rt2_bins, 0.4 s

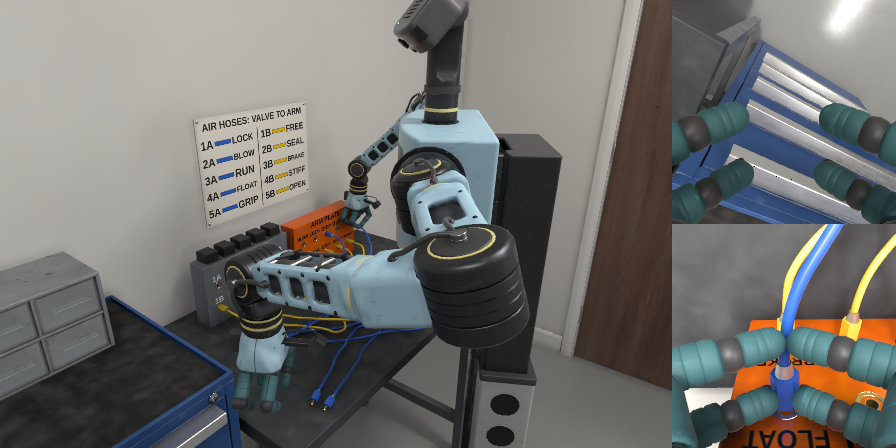R 290 -587 925, 8 -4 -100, 50 87 0, 0, tips 19 -7 109, 19 9 109, -19 12 108, -19 -11 107. L 292 372 1031, 0 -1 -100, -1 100 -1, 33, tips 19 25 110, 19 -25 110, -19 -25 110, -19 25 109. Base. Camera 84 919 1549, 17 -91 -37, -99 -17 -2

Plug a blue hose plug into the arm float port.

0 125 130 128 128 128 128 255 128 128 128 128 128 128 128 128 128 128 128 128 129 128 128 128 128 128 178 128 128 128 128 128 128 128 128 128 128 128 128 128 128 128
